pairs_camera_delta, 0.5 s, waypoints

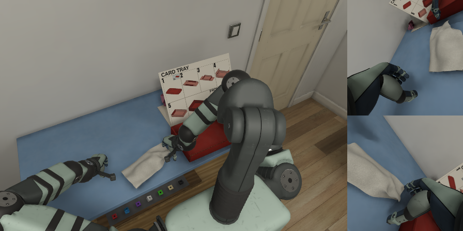R -19 161 1025, -2 68 73, -54 -62 57, 75, tips 13 -4 104, 17 83 106, 4 83 105, -11 83 103. L -280 219 928, -1 65 76, 4 76 -65, 35, tips 13 -16 104, 17 -63 105, 3 -64 105, -10 -64 102. Base. Camera 911, 0 -71 -71

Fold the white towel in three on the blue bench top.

R: position x=-20 y=+2 z=+18 rotation rx=+0.5 ry=+6.7 rz=+7.0 grip=-10 thumb thumb_x=+0 thumb_y=+6 thumb_z=+0 index index_x=+0 index_y=-4 index_z=+0 middle middle_x=+0 middle_y=-6 middle_z=+0 ring ring_x=+0 ring_y=-4 ring_z=+0 | L: position x=+0 y=+0 z=+0 thumb thumb_x=+0 thumb_y=+0 thumb_z=+1 index index_x=+0 index_y=+0 index_z=+0 middle middle_x=+0 middle_y=+0 middle_z=+0 ring ring_x=+0 ring_y=+0 ring_z=+0 | base forward=+0 left=+0 turn_left=+0.0
